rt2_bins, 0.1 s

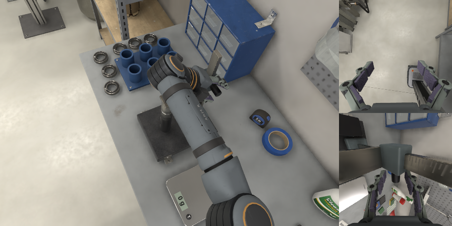R 421 -676 286, -6 -73 -68, 0 -68 73, 50. L 425 344 467, 41 15 -90, 8 -99 -13, 106. Camera 171 -359 839, 39 -26 -88, -44 -89 6

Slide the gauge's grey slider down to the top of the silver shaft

0 128 129 128 128 128 128 136 128 128 128 128 128 128 0
